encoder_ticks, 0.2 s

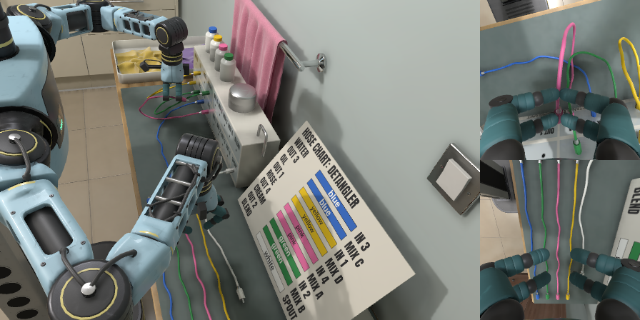R joints 76 76 -78 131 86 -91 55, 362 -261 907, 0 0 -100, 100 0 0, 24, tips 19 -20 109, 19 20 109, -19 20 109, -19 -20 109. L joints 65 57 -64 118 80 -100 -46, 418 216 911, 0 1 -100, 23 97 1, 0, tips 19 7 110, 19 -8 110, -19 -10 106, -19 9 107. Torso joints 657. Base. Camera 224 -723 1590, 31 65 -69, 93 -34 10
2908,2908,1157,3542,3022,1017,2678,24,19,-20,109,19,20,109,-19,20,109,-19,-20,109,2783,2695,1322,3392,2955,905,1520,0,19,7,110,19,-8,110,-19,-10,106,-19,9,107,657,0,0,2048

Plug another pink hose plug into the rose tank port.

2909,2908,1157,3542,3022,1017,2678,24,19,-20,109,19,21,109,-19,21,109,-19,-21,109,2780,2597,1286,3379,2917,908,1485,0,19,4,107,19,-3,106,-19,-10,106,-19,8,106,657,0,0,2048
